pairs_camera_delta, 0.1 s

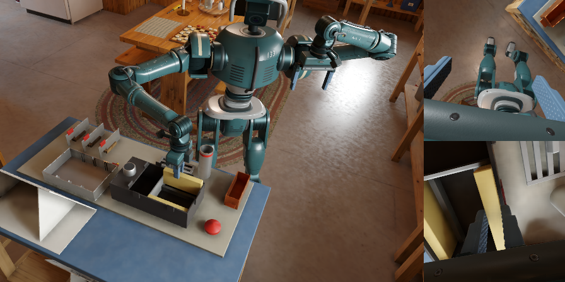R -119 112 1185, -9 76 64, 37 -57 73, 20. L 341 -194 1164, -9 75 65, -99 3 -17, 110. Base. Camera 1000, 9 -75 -65

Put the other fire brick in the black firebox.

R: position x=+0 y=+2 z=+4 rotation rx=+0.4 ry=+0.0 rz=+0.1 grip=-20 | L: position x=+0 y=+0 z=+0 | base forward=+0 left=+0 turn_left=+0.0
